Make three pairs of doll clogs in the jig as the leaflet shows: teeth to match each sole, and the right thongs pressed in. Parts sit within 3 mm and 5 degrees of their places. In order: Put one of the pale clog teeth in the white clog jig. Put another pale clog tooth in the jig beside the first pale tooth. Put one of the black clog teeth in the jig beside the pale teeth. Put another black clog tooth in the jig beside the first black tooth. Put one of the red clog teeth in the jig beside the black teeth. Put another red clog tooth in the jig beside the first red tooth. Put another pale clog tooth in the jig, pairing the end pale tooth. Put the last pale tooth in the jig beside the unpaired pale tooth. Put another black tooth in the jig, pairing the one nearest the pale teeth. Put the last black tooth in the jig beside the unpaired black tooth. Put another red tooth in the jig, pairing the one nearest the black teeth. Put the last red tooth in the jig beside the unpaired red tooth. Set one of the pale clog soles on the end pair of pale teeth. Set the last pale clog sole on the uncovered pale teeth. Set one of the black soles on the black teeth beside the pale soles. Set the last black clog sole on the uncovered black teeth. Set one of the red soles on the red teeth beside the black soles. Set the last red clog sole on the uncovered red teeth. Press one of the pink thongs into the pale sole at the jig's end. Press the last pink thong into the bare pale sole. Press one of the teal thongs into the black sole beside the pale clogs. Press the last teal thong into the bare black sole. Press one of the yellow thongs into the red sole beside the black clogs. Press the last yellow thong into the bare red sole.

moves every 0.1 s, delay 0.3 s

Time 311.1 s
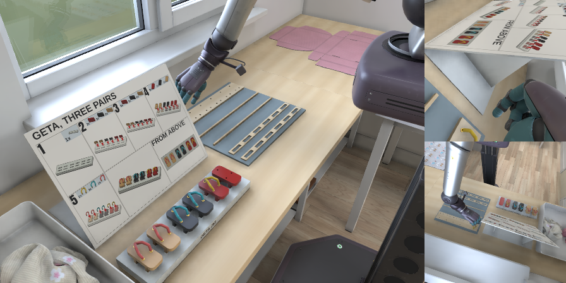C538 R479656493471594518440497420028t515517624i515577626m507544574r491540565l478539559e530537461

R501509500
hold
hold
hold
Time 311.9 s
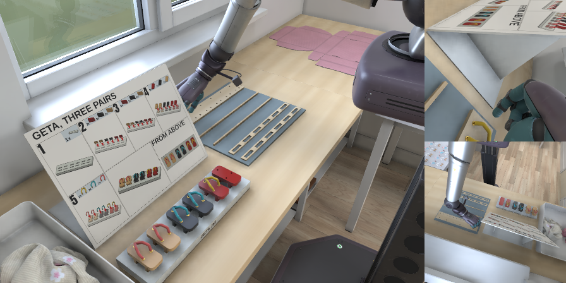C538 R478664493471594518440497420028t515517624i515577626m507544574r491540565l478539559e530544463

R501509500
hold
R501501500
Rt500505500i500495500
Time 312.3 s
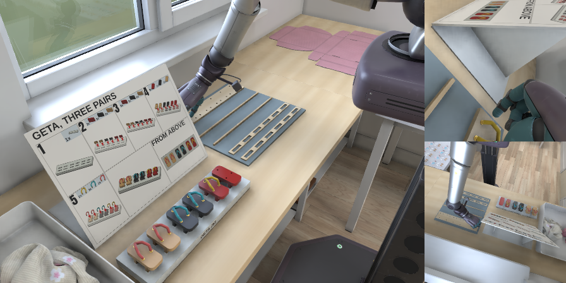C538 R478669493471594519439497421028t515517624i515577626m507544574r491540565l478539559e530548463

hold
Rt500505500i500495500
Rt500504500i500494500
Rt500503500
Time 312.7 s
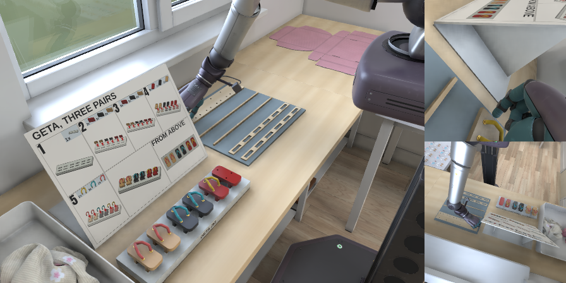C538 R478669493471594519439497421023t515520624i515574626m507544574r491540565l478539559e530548463

Rt500503500i500494500
Rt500502500i500497499
Rt500504499i500496499m500500497r499500498l501500498
Rt500506499i500494499
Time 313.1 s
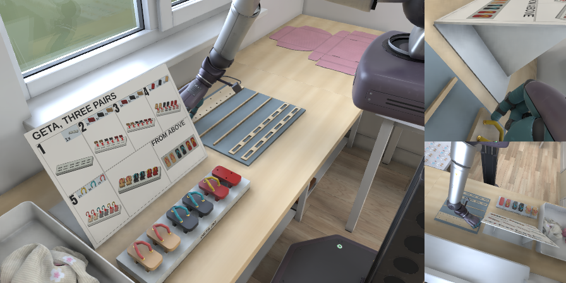C538 R478669493471594519439497421019t515522624i515570626m507544574r491540565l478539559e530548463

Rm500500497r500500497l501500497
Rm500500497
hold
Ri501495499m500500497r500501498l500501499
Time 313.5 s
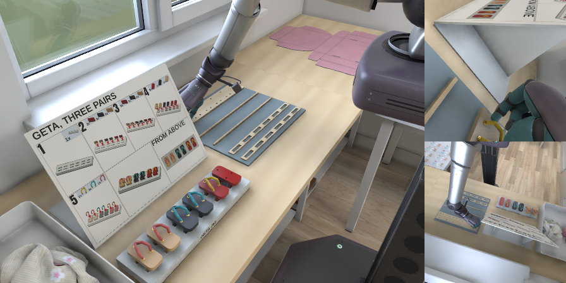C538 R478669493471594519439497421018t515523624i515568626m507544572r490540563l479539557e530548463

hold
hold
R501488500
R501475499
R504458496
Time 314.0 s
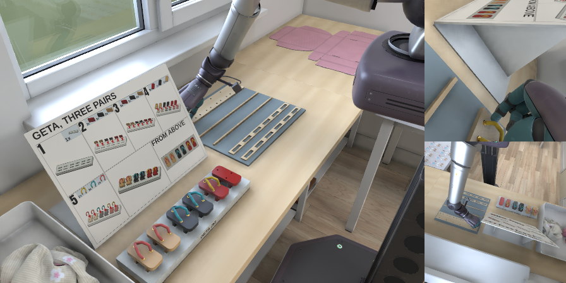C538 R478669493471594519439497421018t515523624i515568626m507544568r490541561l479540555e530548463

R511450491
R525455480500499500500
R539468469
R549483460
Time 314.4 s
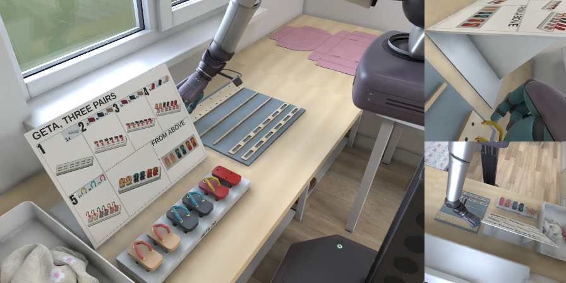C538 R479659492471594519439497421018t515523624i515568626m507544568r490541561l479540555e530538461

R552492456
R552497454e502478483
R550499451500500499500e501483483
R543499446e499486479
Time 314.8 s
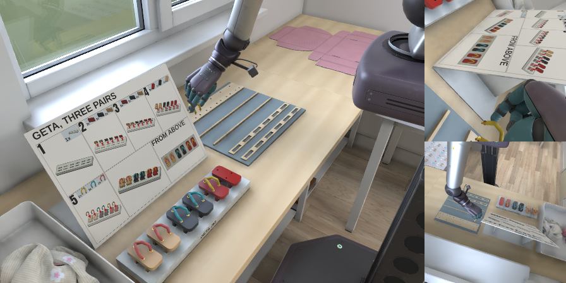C538 R493651481470594519440497420018t515523624i515568626m507544568r490541561l479540555e532524456

R535499441
R524499437
R515500433500499499500
R508500431
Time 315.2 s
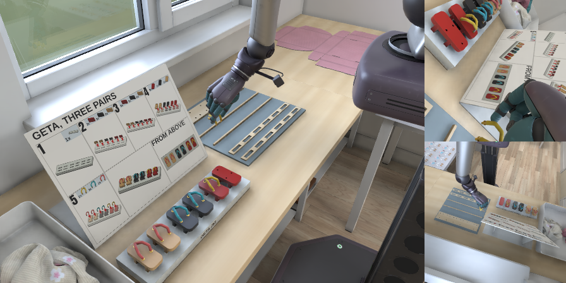C538 R506650467471594519440497420018t515523624i515568626m507544568r490541561l479540555e532520452

R504500431
R502501434
R501503440e497501458
R502508452
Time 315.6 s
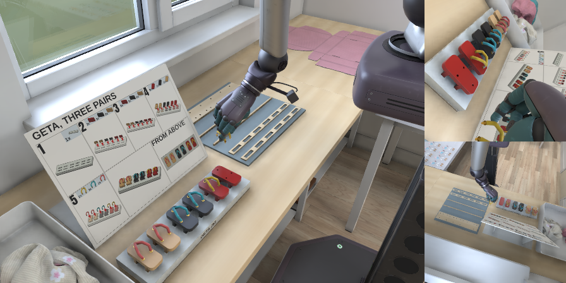C538 R511651442472594519440498420018t515523624i515568626m507544568r490541561l479540555e531516438

R502513466
R502518480
R501519490
R501514496
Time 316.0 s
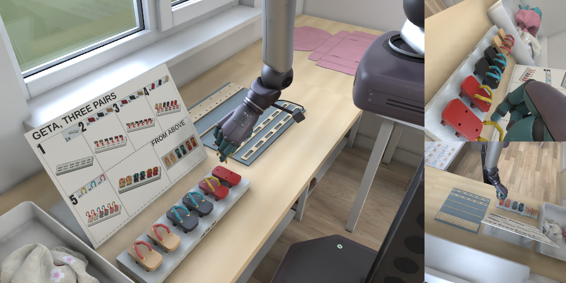C538 R511652426472594519440498420018t515523624i515568626m507544568r490541561l479540555e530516428

R501507499
hold
hold
hold
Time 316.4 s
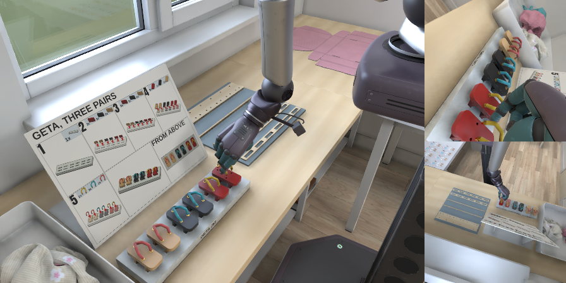C538 R511658422472594519440498420018t515523624i515568626m507544568r490541561l479540555e528523424

R501502501
R501504501501500501500
R501504500
R501502500
hold
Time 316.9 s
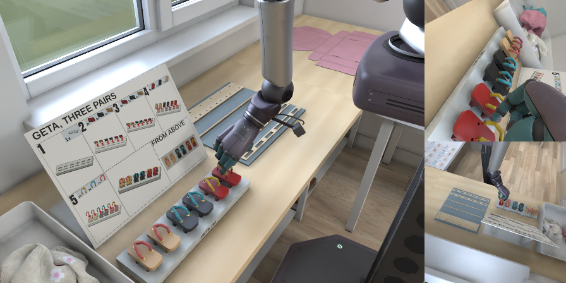C538 R511659422472594519440498420018t515523624i515568626m507544568r490541561l479540555e527524424

hold
R502500500500500501500
hold
R502501500
R502501501
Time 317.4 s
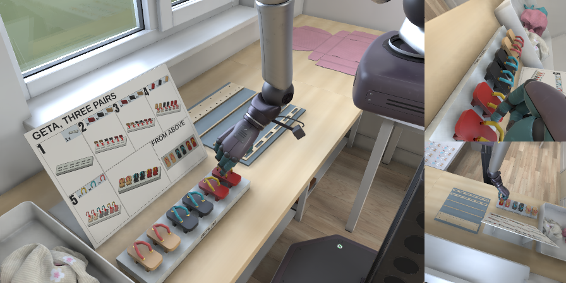C538 R511659422471594520440498420018t515523624i515568626m507544568r490541561l479540555e527524424

R502502501
R501502501
hold
hold
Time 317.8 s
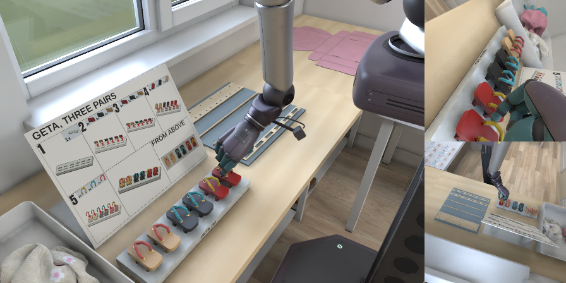C538 R511660422470593520440498420018t515523624i515568626m507544568r490541561l479540555e527525424

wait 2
R501500500t501508499i501493498m500500499r500501499l500500499
R501502500i501492498m500501498r500501498l500500498
R501503500t501509498
R501503500m500501498r499501498l500501498
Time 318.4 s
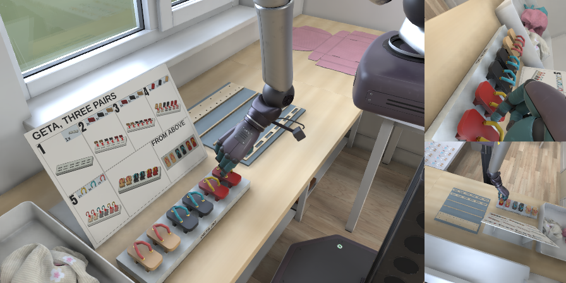C538 R511661422470593520440498420018t515523624i515568626m507544568r490541561l479540555e527526424

R502502500
R502502500t501508499
hold
hold
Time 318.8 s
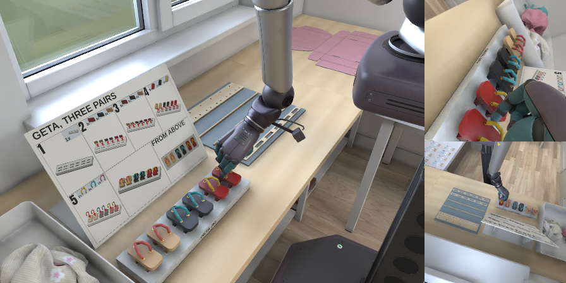C538 R511661422470593520440498420018t515524624i515568625m507545566r490542559l478541553e526527424

R501500501
R501499501
R501498501
R501497501
hold
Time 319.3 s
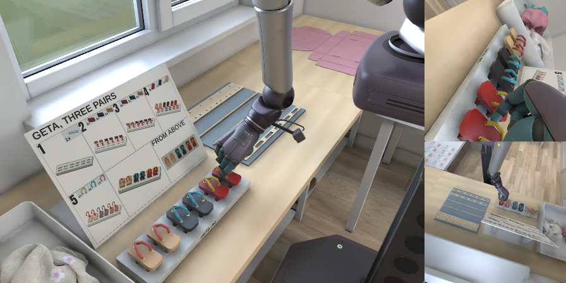C538 R511662422470593520440498420018t515523624i515568625m507545565r490542558l478541553e526527424

hold
hold
R502500499501500501500
R502501499502500501500t501506499i501494499m500500499r500500499
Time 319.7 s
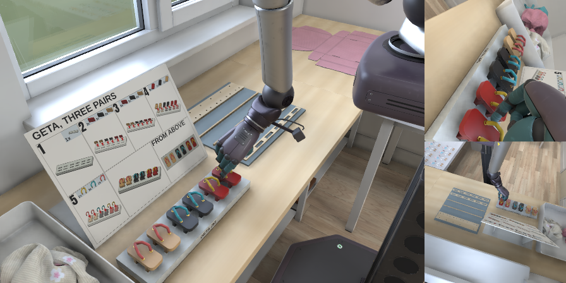C538 R511661422470593520440498420018t515523625i515568625m507545565r490542558l478541553e526527424

Rt500502500i500498500m500500499
Rt500499500i500501500m500500501r500500501
Rt500497500i500503500m500500501r500500501
Rt500495500i500505500
